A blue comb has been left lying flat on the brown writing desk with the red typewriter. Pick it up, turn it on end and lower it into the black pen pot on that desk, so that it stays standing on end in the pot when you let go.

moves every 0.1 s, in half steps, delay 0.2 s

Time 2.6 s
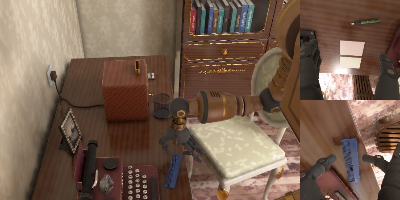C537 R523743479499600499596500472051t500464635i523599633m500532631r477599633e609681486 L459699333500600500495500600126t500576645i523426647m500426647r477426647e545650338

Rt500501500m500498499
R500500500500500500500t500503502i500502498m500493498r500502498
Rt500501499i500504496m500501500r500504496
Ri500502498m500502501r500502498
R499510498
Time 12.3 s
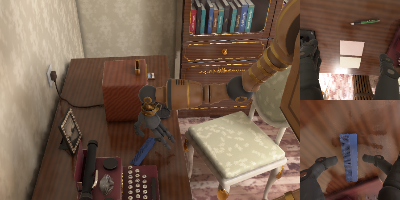C537 R495744503500600500589500455048t500466629i523602629m500532631r477602629e579673493 L459699334500600500495500600126t500576645i523426647m500426647r477426647e544650338

R501538504
R501538502
R502528499
L500500500
R502502499
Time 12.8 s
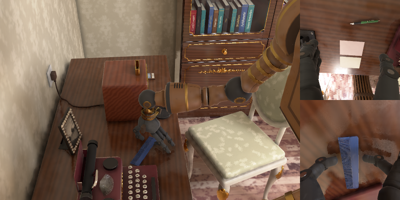C537 R494750503500600500589500455048t500466629i523602629m500532631r477602629e577673491 L459699334500600500495500600126t500576645i523426647m500426647r477426647e544650338

hold
hold
Rt500503500m500496500
Rt500504500m500495500
hold
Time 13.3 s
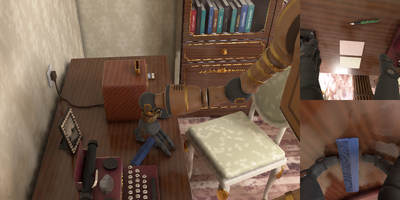C537 R495752503500600500589500455048t500466629i523602629m500532631r477602629e577673490 L459699334500600500495500600126t500576645i523426647m500426647r477426647e544649338

Rt500504500m500495500
Rt500506500m500495500
Rm500495500 L500500500
Rm500495500 L496500501
Rt500499500m500499500 L496500501
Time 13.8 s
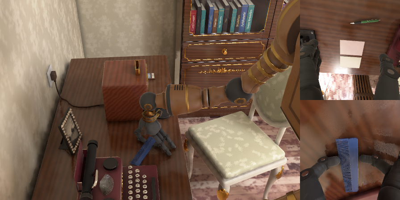C537 R495752502499600500589500455037t500471629i523602629m500526631r477602629e578673490 L460699333500600500495500600126t500576645i523426647m500426647r477426647e545649338

Rt500500499i500498502m500496499r500499501
Rt500502498i500494505m500494497r500495504
Rm500495498r500493506 L504498499
R500496500t500504499i500494505m500495499r500493505
R500492500i500494505m500495499r500494505
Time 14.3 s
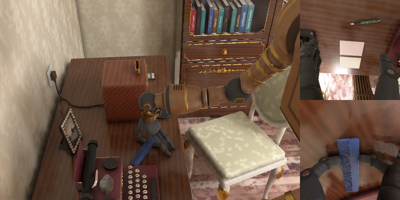C537 R494752503500600500589500455033t500472629i523601631m500523630r477601630e577673490 L459699334500600500495500600126t500576645i523426647m500426647r477426647e544649338

R500484500i500494505r500494505 L500500500
R501478497i500495504m500494498r500493505
R501470497i500497502r500496503
R502466499
R500476500r500499501
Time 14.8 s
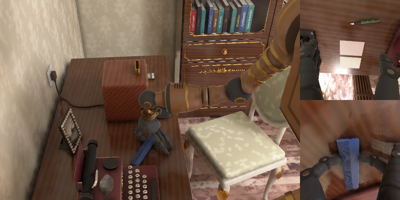C537 R495749502500600500589500455033t500473629i523593637m500523631r477592638e578673491 L459699334500600500495500600126t500576645i523426647m500426647r477426647e545650338

Rr500501500
R500498500
hold
R501498502t500505498m500493497
R504486511506498504500t500507497m500489495
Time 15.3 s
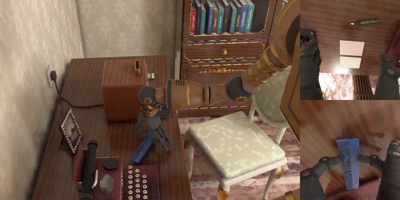C537 R495744502500600500589500455033t500473629i523588641m500523631r477590639e579673492 L459699334500600500495500600126t500576645i523426647m500426647r477426647e545650338

R509472524512496508500t500508496i500502498m500487494r500500499
R514456537516490515500t500509496i500502499m500486494
R515440546522484519500r500499500
R520428552527476522500i500502499
R523424555532470522500
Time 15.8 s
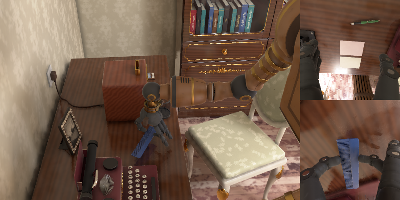C537 R496739507493599508591510459033t500473629i523587641m500523631r477588641e585674497 L459699334500600500495500600126t500576645i523426647m500426647r477426647e544649338

R527428554536468523500
R526436552537470520500
R524442553539470517500
R522448552542472516500
R518452549542474516500
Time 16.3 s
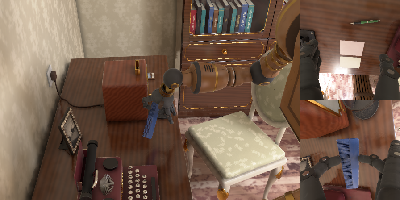C537 R501719523468589532593537491033t500473629i523589640m500523631r477584643e606667514 L459699334500600500495500600126t500576645i523426647m500426647r477426647e544649338

R515454546542476516500
R513454540545476517500
R511454534545474517500
R508454531543474518500
R502456529541472519500
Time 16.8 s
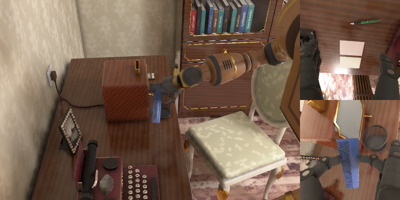C537 R505705536445565552583546531033t500473629i523589640m500523631r477584643e620654527 L459699334500600500495500600126t500576645i523426647m500426647r477426647e544649338

R501460525541472517500
R500464522542470516500
R502468523542470514500
R506472528541470512500
R510480533541468508500
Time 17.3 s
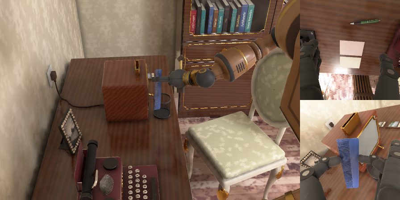C537 R506693543422532553562538568032t500473629i523589640m500523631r477584643e626640536 L459699334500600500495500600126t500576645i523426647m500426647r477426647e544649338

R513486536542470503500
R516492530537474501500
R516498524530478499500
R512500515521484499500
R509502507512490498500
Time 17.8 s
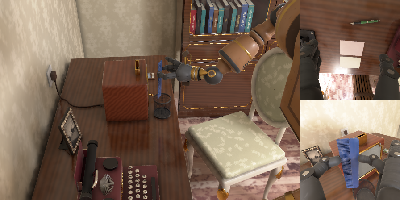C537 R508688551407510536537511592032t500473629i523589640m500523631r477584643e624624544 L459699334500600500495500600126t500576645i523426647m500426647r477426647e545649338

R505500502506496500500
hold
hold
hold
R494518507499496498500t500508496m500488495r500505497
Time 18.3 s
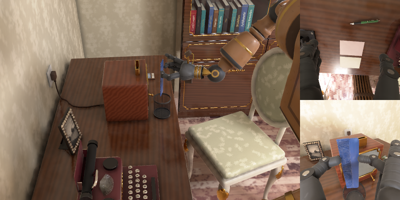C537 R510688553405507529529500596032t500473629i523589640m500523631r477584643e623621545 L459699334500600500495500600126t500576645i523426647m500426647r477426647e545650338

R488538513499492496500t500507497m500490496
R488556513498488494500
R488566507498486494500t500506498m500492497
R488568502500486494500
R487562500500488494500t500505498
